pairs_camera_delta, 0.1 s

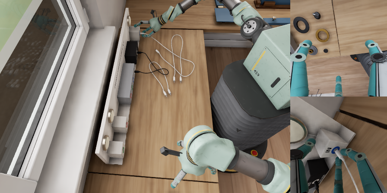R -14 -441 1336, -75 29 60, 66 43 62, 53, tips 0 -73 147, 12 7 148, -15 8 148. L 150 238 666, 4 51 86, -29 -82 50, 142, tips 0 82 147, 71 -41 147, -71 -41 147. Base. Camera 1690, -4 -51 -86

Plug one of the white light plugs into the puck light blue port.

R: position x=-2 y=+0 z=+1 rotation rx=+0.0 ry=-0.1 rz=+0.1 grip=+9 thumb thumb_x=+0 thumb_y=+0 thumb_z=+0 index index_x=+7 index_y=+4 index_z=+0 middle middle_x=-5 middle_y=+3 middle_z=+0 | L: position x=-1 y=+0 z=+0 rotation rx=+0.1 ry=+0.0 rz=+0.0 | base forward=+0 left=+0 turn_left=+0.0
